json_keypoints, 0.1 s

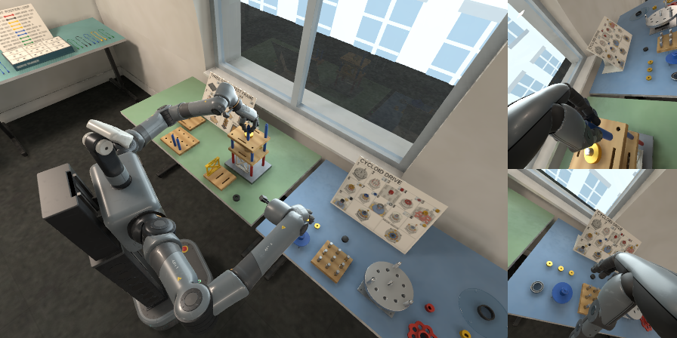R 539 -360 304, 0 0 -100, 100 0 0, 96, tips 17 -13 122, 29 106 123, 6 107 125, -18 107 121. L 625 116 365, 0 4 -100, -88 47 1, 6, tips 17 -34 123, 24 -54 124, 6 -58 125, -14 -43 57. Base. Camera 140 -670 1207, 35 52 -78, 85 -52 3
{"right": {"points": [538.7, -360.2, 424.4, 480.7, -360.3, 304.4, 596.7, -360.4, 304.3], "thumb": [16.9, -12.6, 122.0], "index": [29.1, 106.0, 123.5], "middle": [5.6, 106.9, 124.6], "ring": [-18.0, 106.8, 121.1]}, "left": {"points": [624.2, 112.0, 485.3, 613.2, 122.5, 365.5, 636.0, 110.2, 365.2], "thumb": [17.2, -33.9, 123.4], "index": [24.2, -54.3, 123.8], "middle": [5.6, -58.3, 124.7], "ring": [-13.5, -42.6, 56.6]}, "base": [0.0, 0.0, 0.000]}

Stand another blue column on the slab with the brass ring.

{"right": {"points": [538.5, -359.9, 424.6, 480.5, -359.9, 304.6, 596.5, -359.9, 304.6]}, "left": {"points": [634.2, 92.5, 467.1, 626.6, 101.1, 347.2, 644.2, 91.6, 347.1], "thumb": [17.3, -46.6, 119.6], "index": [24.2, -50.7, 122.3], "middle": [5.6, -48.5, 120.0], "ring": [-13.4, -42.6, 56.5]}}
